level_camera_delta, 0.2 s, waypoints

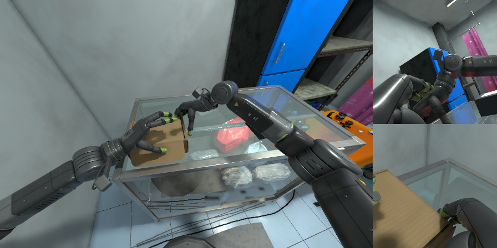R -31 367 379, -40 87 -30, -60 0 80, 96, tips 15 -13 123, 21 99 126, 4 106 126, -13 107 122, -28 104 102. L -69 308 272, 79 50 35, -32 83 -46, 96, tips 18 9 122, 21 -106 124, 4 -106 125, -13 -107 122, -28 -103 103. Base. Head 8 32. Camera 426, -2 69 72, 100 3 0

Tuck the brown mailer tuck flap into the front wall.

R499501497500499500500t500500500i501492502m500500500r500500500l500500500 L499493504502500500500t490498500i500500500m500500500r500501500l500499499 B500500500
